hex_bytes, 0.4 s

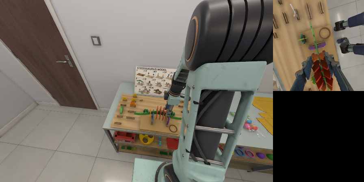R 224 555 385, 1 100 0, -13 0 -99, 42. Base. Camera 735, 0 68 73, 100 0 0

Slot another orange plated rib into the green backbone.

80180B865800800800C0F800800800
